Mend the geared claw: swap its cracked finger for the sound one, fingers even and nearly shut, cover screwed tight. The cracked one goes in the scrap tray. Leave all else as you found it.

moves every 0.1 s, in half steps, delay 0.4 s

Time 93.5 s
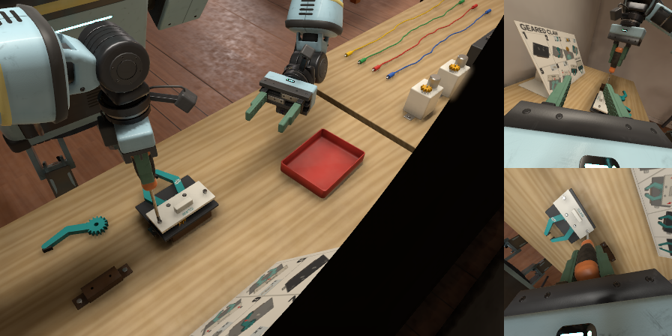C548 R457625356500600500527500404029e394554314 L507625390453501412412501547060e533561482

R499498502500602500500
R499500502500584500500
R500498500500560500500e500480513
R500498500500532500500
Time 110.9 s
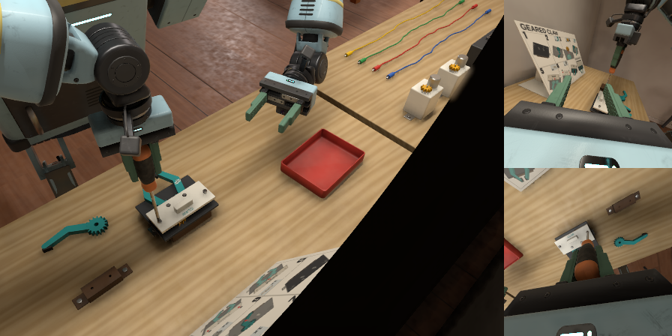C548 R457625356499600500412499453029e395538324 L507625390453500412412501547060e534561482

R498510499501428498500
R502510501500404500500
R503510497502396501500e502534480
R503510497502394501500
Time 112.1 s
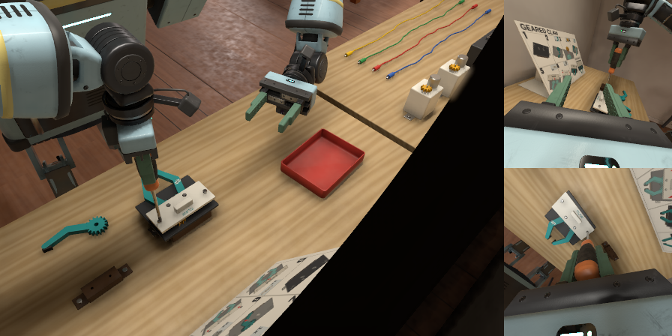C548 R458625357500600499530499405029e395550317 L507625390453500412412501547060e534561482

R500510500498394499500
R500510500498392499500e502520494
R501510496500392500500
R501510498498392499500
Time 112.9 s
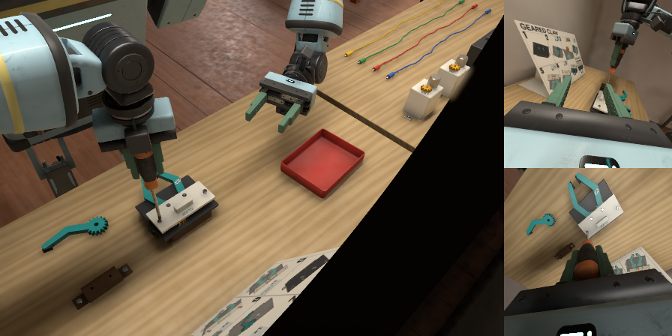C548 R458625357500600501592500539029e395559313 L507625390453501412412501547060e534561482

R499512496501392498500
R499512496501398498500
R499512497499416497500e501512498
R501512498499438497500
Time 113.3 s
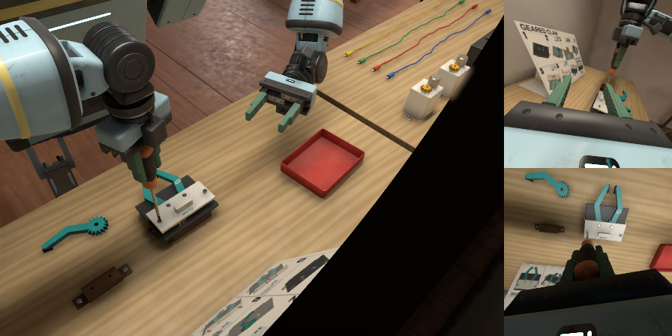C548 R457625358499600500538500593029e396563312 L507625390453500412412501547060e534561482

R504510499498466499500
R504510499498486499500
R503510499499496497500
hold
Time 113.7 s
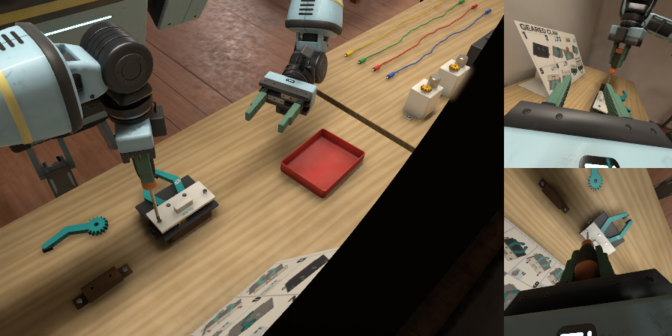C548 R457625357499600501468499595029e395566311 L507625390453501412412501547060e534561482

hold
R501506498
R501502498
R501496498
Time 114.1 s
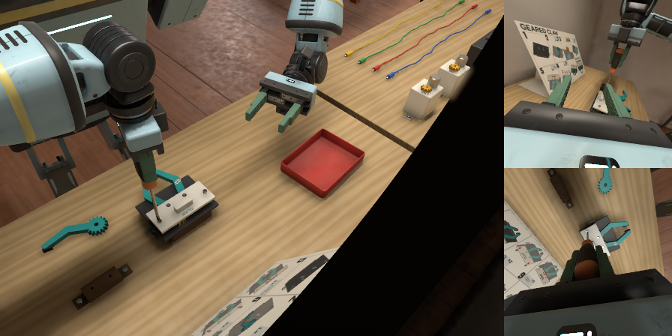C548 R457625357498600500453499588029e396566311 L507625390453500412412501547060e534561482

R500490500
hold
hold
R500500500
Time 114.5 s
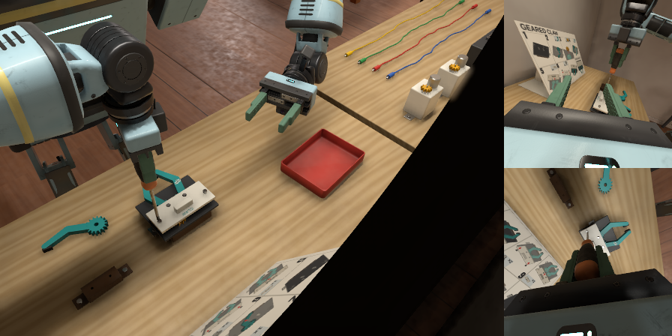C548 R457625357499600500453499588029e396566311 L507625390453500412412501547060e534561482

hold
R500500500500504500500
R500500500500522500500
R502500501500546500500
R502500501500572500500
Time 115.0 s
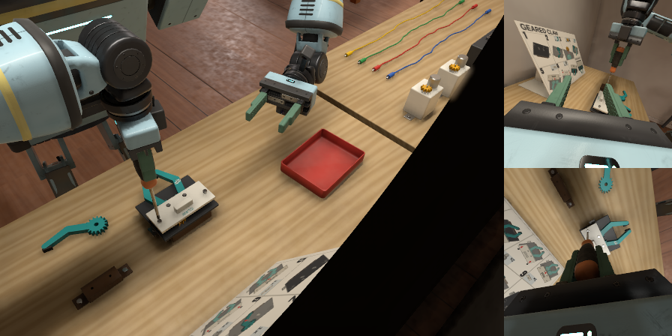C548 R457624357500600500453500588029e395566311 L507625390453500412412501547060e534561482

R502498501500594500500e499480504
R502498501500602500500
R498500499501606498500
R500502500500606500500e497482503
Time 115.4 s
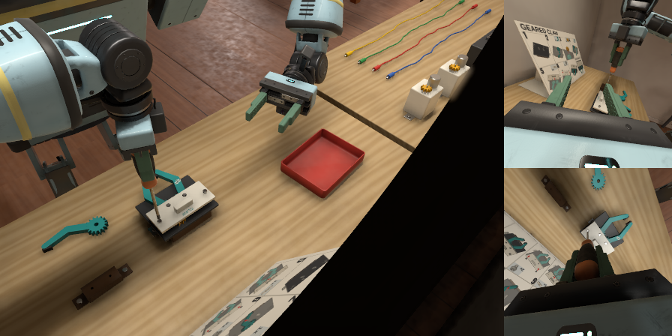C548 R457624357500600500476500597029e395565311 L507625390453500412412501547060e534561482

R503498499500606500500
R503498499500604500500
R498500499501604498500e496480505
R499500497501606498500
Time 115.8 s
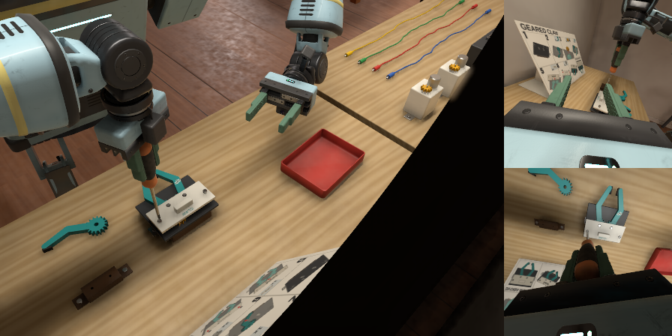C548 R457624357500600500549500587029e395562312 L507625390453500412412501547060e534561482

R501498498500606500500
R501500498500606500500e501476511
R500500500500606500500
R500500500500606500500
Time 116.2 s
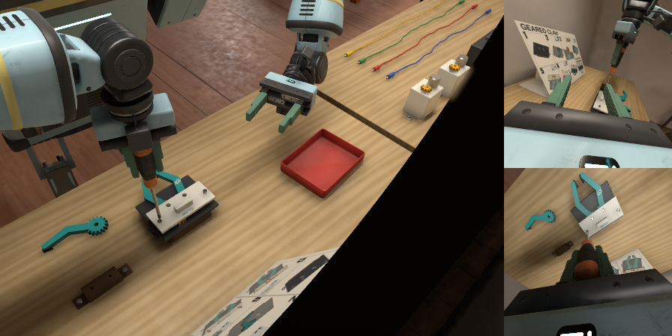C548 R457624357501600500596499527029e395558313 L507625390453500412412501547060e534561482

R503498499500604500500e498472512
R501500498500604500500
R500498500500606500500
R498498499500606500500
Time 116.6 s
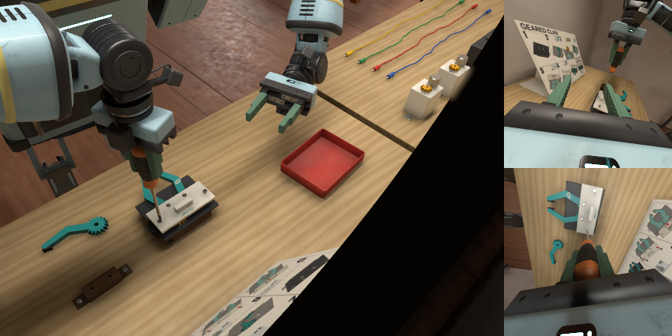C548 R458624357500600500591500460029e395553315 L507625390453501412412500547060e534561482

R497500501498606499500e499468516
R497500501498606499500
R498500499500604500500
R497500501500604500500e500468521
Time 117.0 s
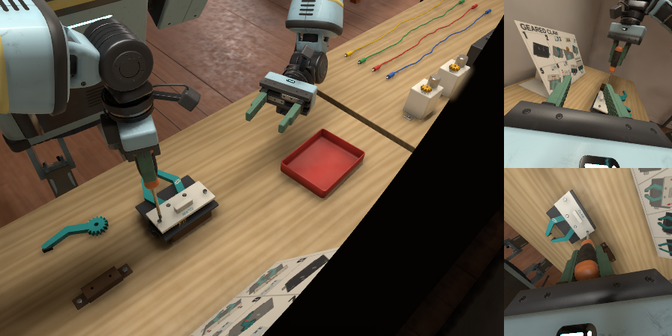C548 R458624357500600500527500404029e395548318 L507625390453500412412501547060e534561482

R500498500500602500500
R500498500500584500500
R500500500500562500500
R499500497500534500500
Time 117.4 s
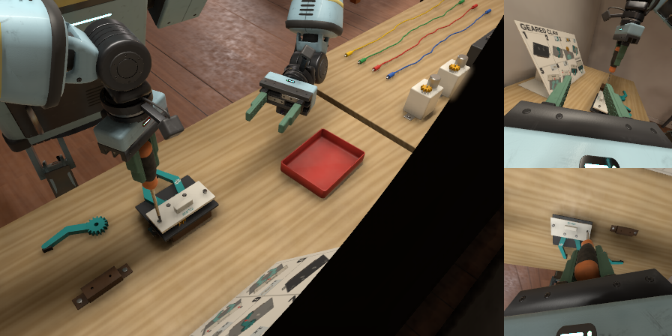C548 R457624356500600499451499413029e395542321 L507625390453500412412501547060e534561482

hold
hold
hold
R501502503
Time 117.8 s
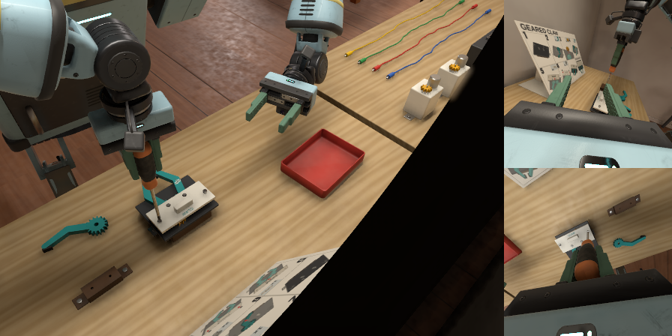C548 R457624356499600499414499449029e395536325 L507625390453500412412501547060e534561482

R499504502
R499506502
R500506500
R500508500
R500508500
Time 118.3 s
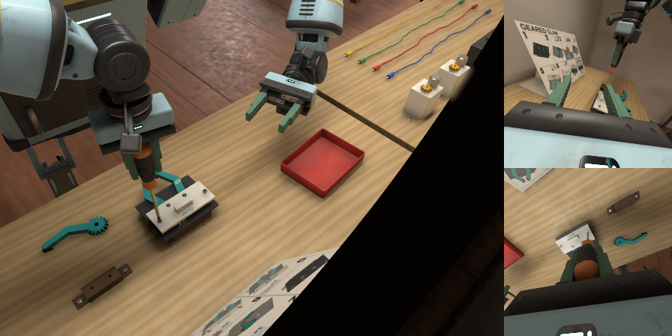C548 R457624356499600500412499453029e395536325 L507625390453500412412501547060e534561482

R500508500
hold
R501506498
hold
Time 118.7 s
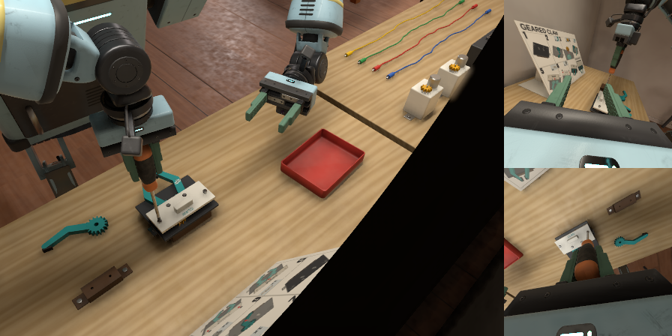C548 R457625357499600500412499453029e395536325 L507625390453500412412501547060e534561482

hold
R498506499499478497500
R499506497499454497500e498508493
R501506498498426499500
R503506497500406500500
R503506497500396500500
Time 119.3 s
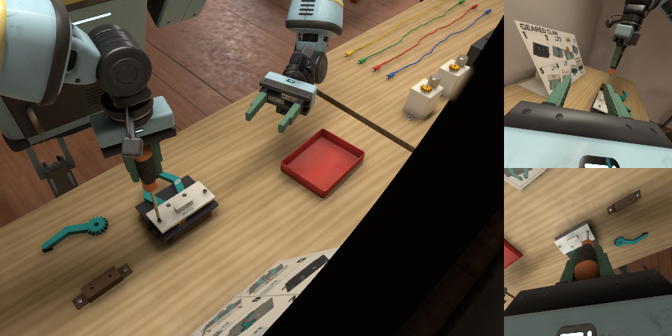C548 R457626357499600500412499453029e396537325 L507625390453500412412501547060e534561482

R501506496501394498500e498530479
R500504500499392497500
R500504500499392497500
R503506499500392500500
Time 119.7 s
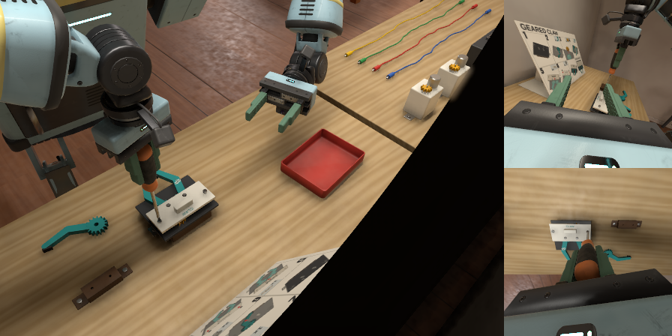C548 R457626357499600500453499412029e395541322 L507625390453500412412501547060e534561482

R503506499500394500500e500530485
R504506499500394500500
R503504499501392498500
R502504501501392498500e499524489
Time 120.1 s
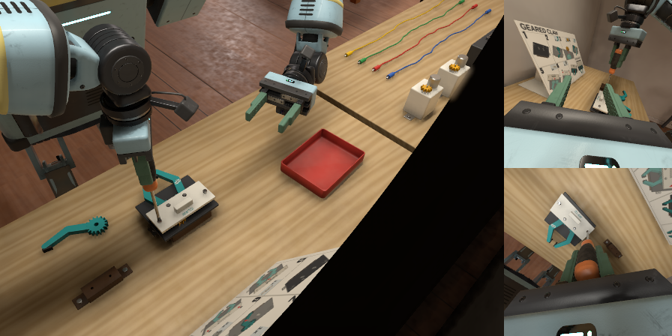C548 R457626357500600499530499405029e395547318 L507625390453501412412501547060e534561482

R502504501501394498500
R504504501500392500500
R503504503500394500500e501524492
R499506502501394498500
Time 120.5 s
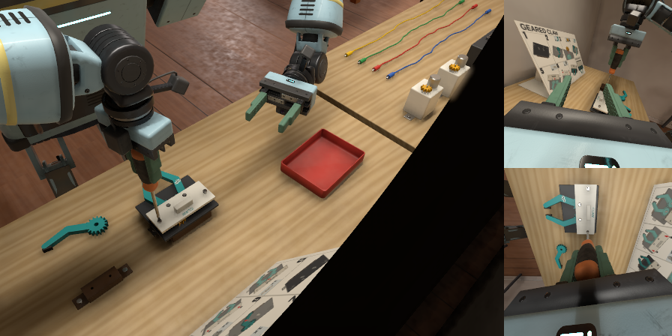C548 R457626357500600499584500445029e395553315 L507625390453500412412501547060e534561482

R500506500503392499500e499520491
R502504501502392501500
R502504501502394501500
R501504503500394500500
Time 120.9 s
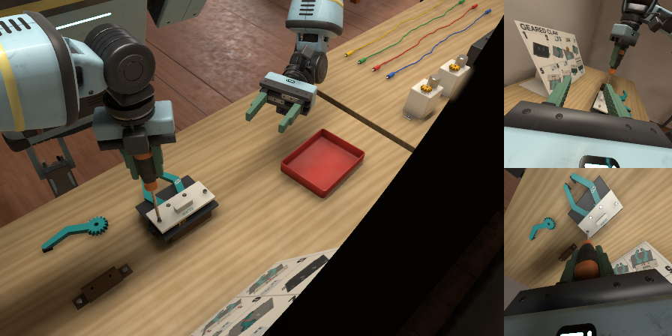C548 R457626357500600499596501529029e396557314 L507625390453501412412501547060e534561482

R497504501501394498500
R497504501501394498500e497516495
R500504500502398501500
R501506498502416501500
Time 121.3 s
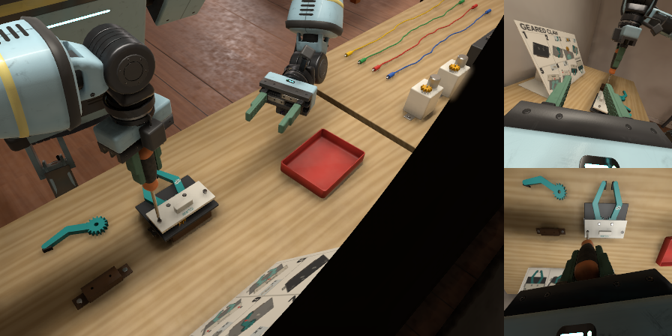C548 R457626357500600500555500584029e396561313 L507625390453500412412501547060e534561482

R498506499500438500500
R500506500500466500500
hold
hold
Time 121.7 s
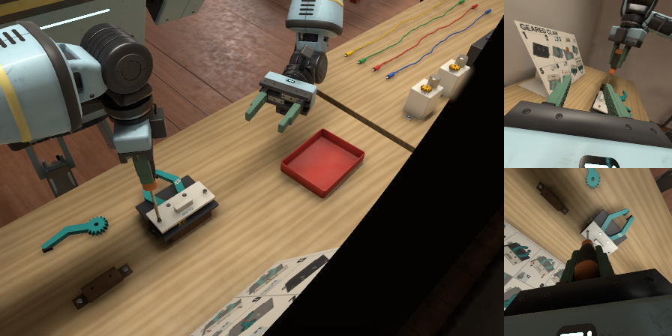C548 R457626357500600500481500598029e395565312 L507625390453500412412501547060e534561482

hold
R500500500
R500496500
R498490499
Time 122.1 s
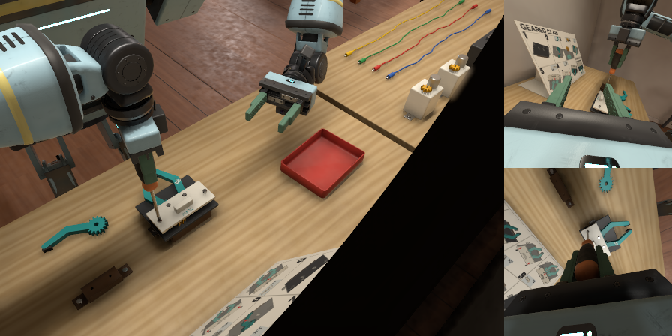C548 R457626357499600500453500588029e395566311 L507625390453500412412501547060e534561482

R497486501
hold
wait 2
R500500500500522500500
R502500501500546500500
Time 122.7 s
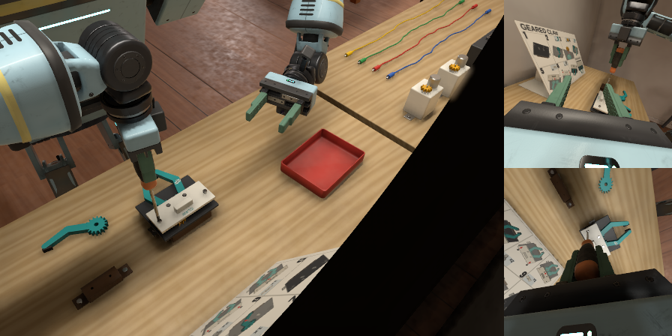C548 R457624357500600500453500589029e395565311 L507625390453500412412501547060e534561482

R502500501500574500500
R502500501500594500500e501484504
R502498501500604500500
R503498499500606500500
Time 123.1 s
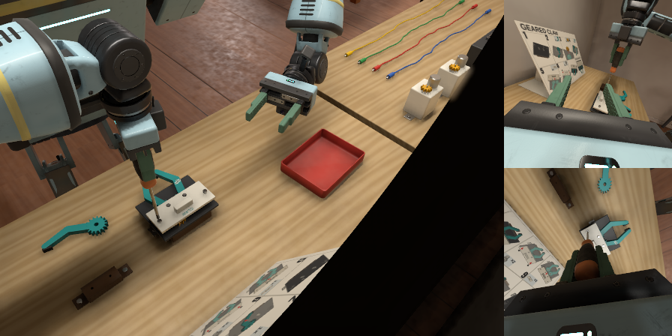C548 R457624357500600500459500591029e395565311 L507625390453500412412501547060e534561482

R503500499500606500500e499482504
R498498499501604498500
R498498499501604498500
R500500500500604500500e500482506
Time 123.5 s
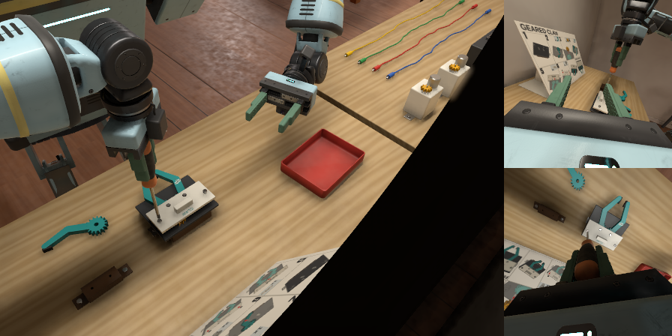C548 R457624357500600500522500598029e395562312 L507625390453500412412501547060e534561482

R501500498500606500500
R501500498500606500500
R501500498500606500500e498476508
R499498497500606500500
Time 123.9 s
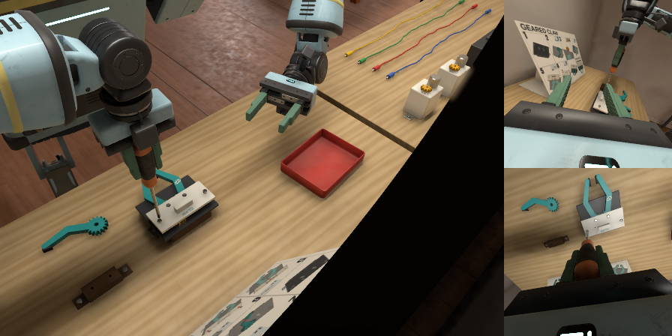C548 R457624357501600500584499554029e395559313 L507625390453500412412501547060e534561482

R500498500500606500500
R500498500500604500500
R498500499500604500500e499472510
R499500497500606500500
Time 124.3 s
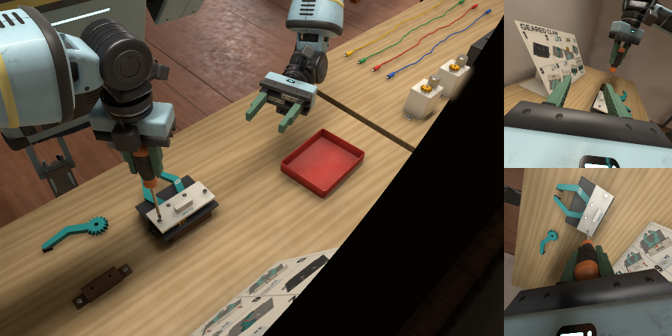C548 R458624357500600500598500478029e395555314 L507625390453501412412501547060e534561482

R500500500498606499500
R497504501500606500500e500474515
R496498501501606498500
R497498501500604500500
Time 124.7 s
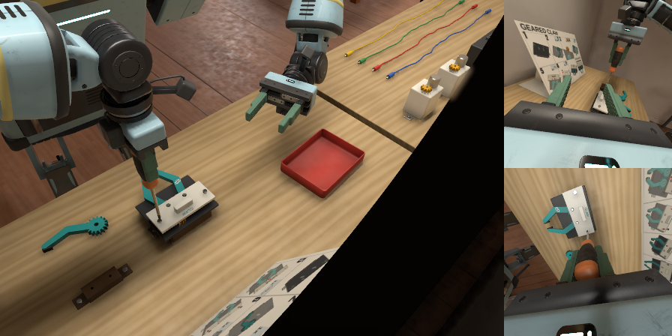C548 R457624357500600500554500416029e395550316 L507625390453500412412501547060e534561482

R500498500500606500500
R500500500500602500500e503468524
R500500500500584500500
R501498503500560500500
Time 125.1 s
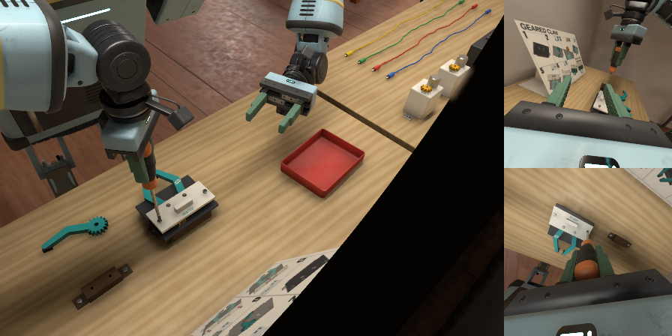C548 R457624357500600500479500402029e394544319 L507625390453501412412500547060e534561482

R502498501500532500500
hold
R500500500500502500500
hold
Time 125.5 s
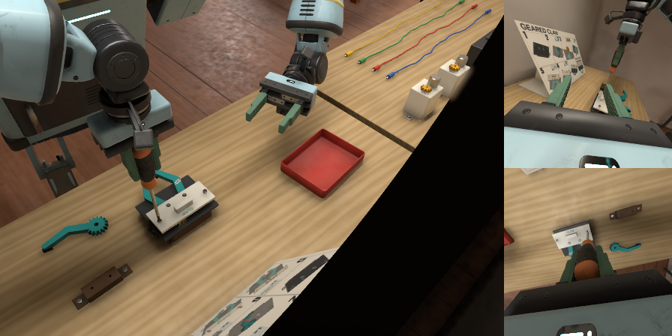C548 R457624357500600500419499441029e395538323 L507625390453501412412501547060e534561482

hold
R498502499
R499502497
R499504497
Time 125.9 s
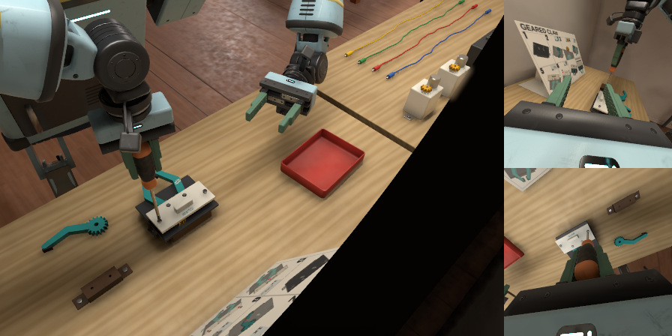C548 R457624357500600500412500453029e395537324 L507625390453500412412501547060e534561482

R499506497
R498508499
R498506499
hold
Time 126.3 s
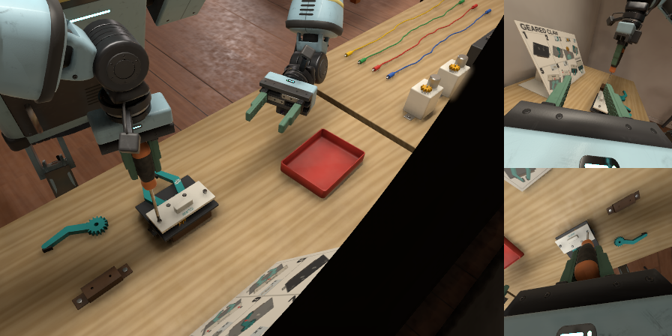C548 R457624356500600500412500453029e395537324 L507625390453500412412501547060e534561482

R500508500
hold
hold
R500504500
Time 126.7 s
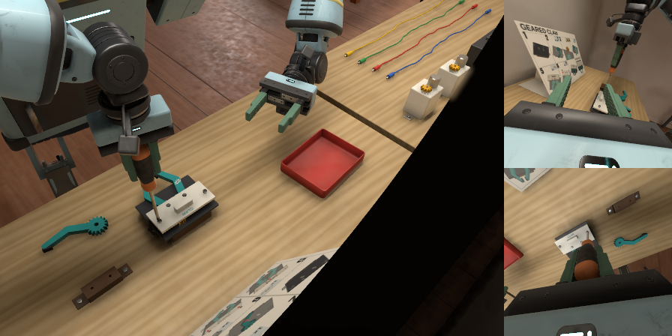C548 R457625356500600500412500453029e395537324 L507625390453500412412501547060e534561482

R500500500
R502496501
R501494503
R501494503
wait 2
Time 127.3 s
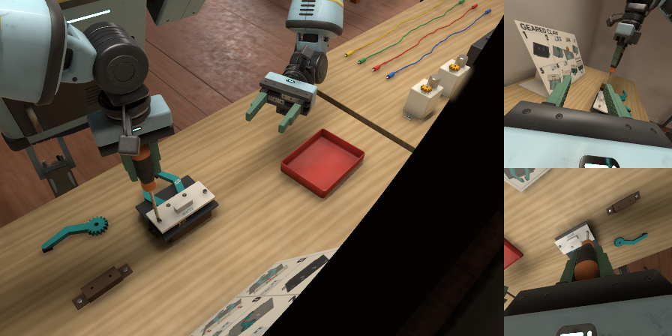C548 R457625356500600500412500453029e395537324 L507625390453500412412501547060e534561482

hold
R500502500
hold
R500504500
R500506500
R500508500
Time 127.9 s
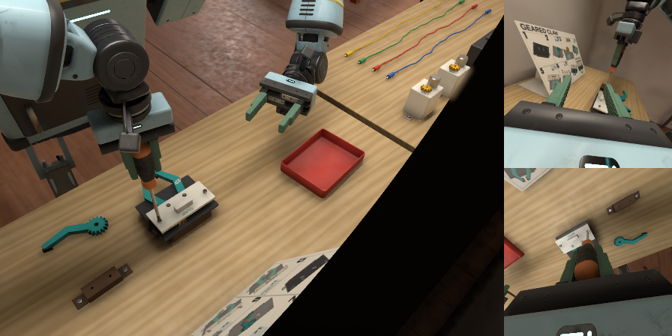C548 R457624357500600500412500453029e395537324 L507625390453500412412501547060e534561482

R498506499
R498506499
R499506497
hold
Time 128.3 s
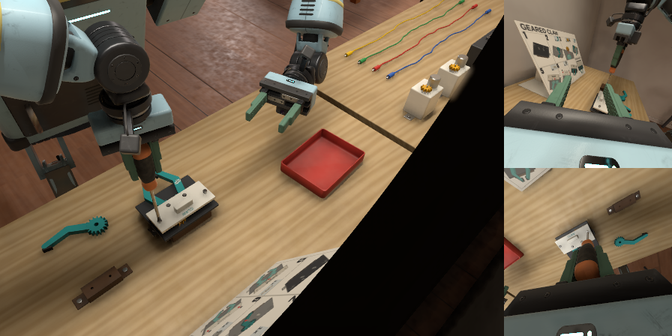C548 R457625356500600500412500453029e395537324 L507625390453500412412501547060e534561482

R501506498
hold
hold
R498506499498478499500
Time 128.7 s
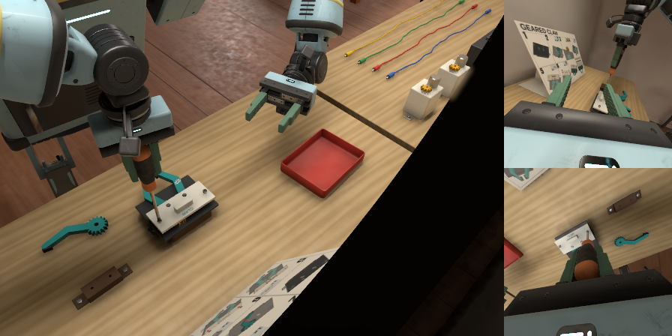C548 R457626357500600500412500453029e395538323 L507625390453500412412501547060e534561482

R498506499498454499500
R503506497499426502500
R501506496499404502500e502528482
R499506497500394500500
R496506499499394497500
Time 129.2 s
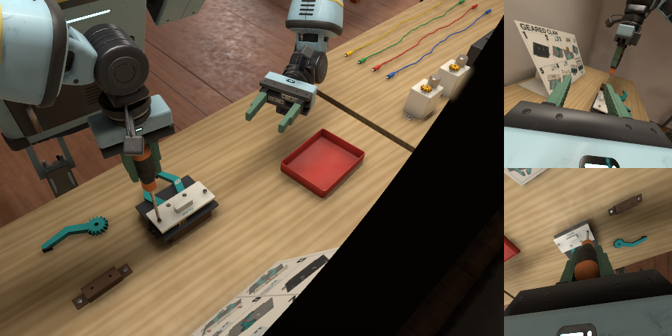C548 R457626357500600500417500444029e395538323 L507625390453500412412501547060e534561482

R499506497500394500500
R501506498499394502500e502526488
R503506499499392502500
R499506497500392500500
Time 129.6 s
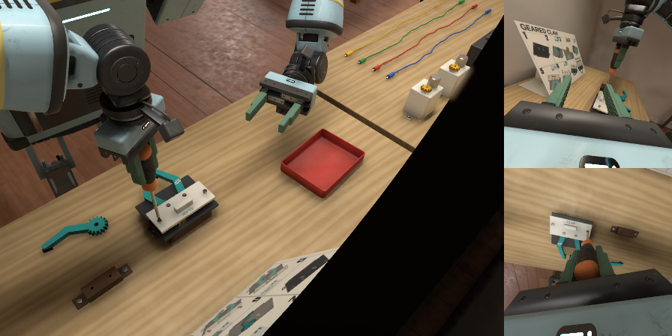C548 R457626357500600500472500404029e395544319 L507625390453500412412501547060e534561482

R498508499500392500500e500526487
R498506499500394500500
R502508501499394502500
R500508500499394502500
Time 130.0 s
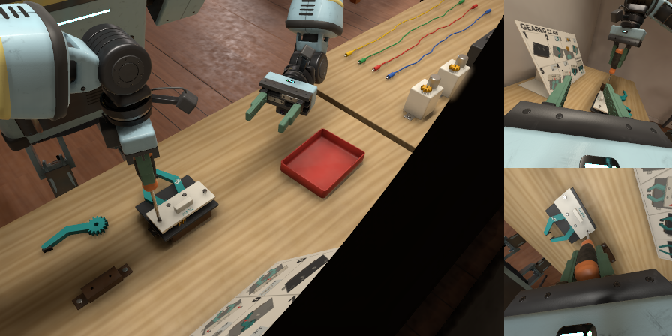C548 R457626357500600499548499412029e395549316 L507625390453500412412501547060e534561482

R500508500499394502500e500522494
R497508495502392501500
R498508499499392502500e501522492
R498508499499394502500
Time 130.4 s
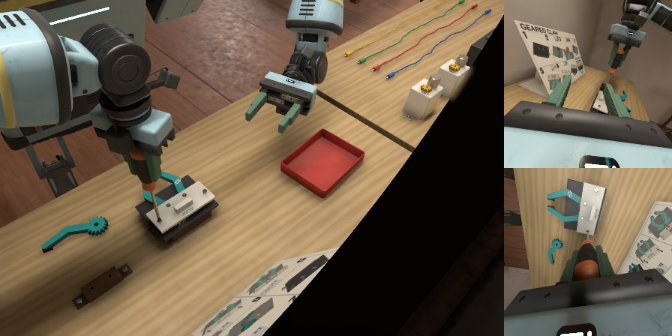C548 R457626357501600499596499471029e395554314 L507625390453501412412501547060e534561482

R498508499499392502500e503516497
R496508499499392502500
R499508497499394502500
R497510497499394502500e505518497
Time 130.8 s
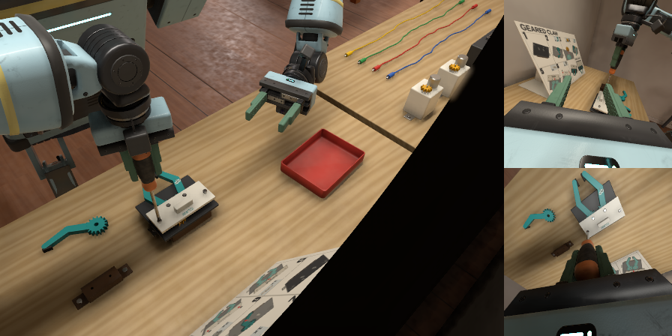C548 R457626357501600500588499548029e394559312 L507624390453500412412501547060e534561482

R499510497499394502500
R498510499497396501500
R498510499497416501500
R498508499497438501500e504506501
